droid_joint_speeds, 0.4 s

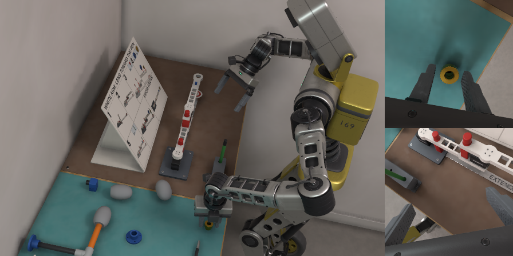R joints 64 22 -62 129 -120 91 -143, 347 38 1026, 29 48 -83, 84 -55 -2, 108. L joints 71 111 -97 119 90 -62 -60, 234 467 878, 4 -10 -99, -92 -40 0, 40. Torso joints 427. Base. Camera 28 1473 2219, 21 -70 -68, -92 -38 10

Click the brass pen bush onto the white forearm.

[0.00, 0.00, 0.00, 0.00, 0.00, 0.00, 0.00, 0.02, -0.01, 0.00, -0.01, 0.00, 0.00, 0.01, 0.00, 0.68, 0.000, 0.000, 0.000, 0.000]
